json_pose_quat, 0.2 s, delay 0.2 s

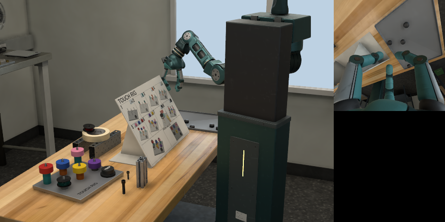R 164 587 190, -5 -2 -100, 70 -72 -2, 33, tips 0 -25 152, 21 12 152, -21 12 152. Base. Camera -1524 -781 780, 73 61 -31, 64 -77 -1
{"arm": {"position": [0.164, 0.587, 0.190], "rotation": [0.001, -0.926, -0.377, 0.029], "gripper": 0.033, "thumb": [0.000, -0.025, 0.152], "index": [0.021, 0.012, 0.152], "middle": [-0.021, 0.012, 0.152]}, "base": [0.000, 0.000, 0.000]}

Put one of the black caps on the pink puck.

{"arm": {"position": [0.164, 0.577, 0.102], "rotation": [0.003, -0.917, -0.395, 0.049], "index": [0.022, 0.013, 0.152], "middle": [-0.022, 0.012, 0.153]}}
